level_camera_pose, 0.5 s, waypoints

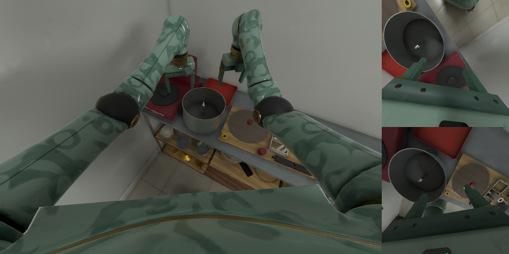R 179 397 494, 0 100 0, 98 0 20, 90. L -45 395 451, 0 100 0, -98 0 -20, 90. Base. Head -4 58. Camera 676, 0 85 53, 100 0 0
R545599374500600500598500520090 L489599363500600500402500480090 B500500500 E500500

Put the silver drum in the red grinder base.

R545631376500600500598500519090 L489631366500600500402500481090
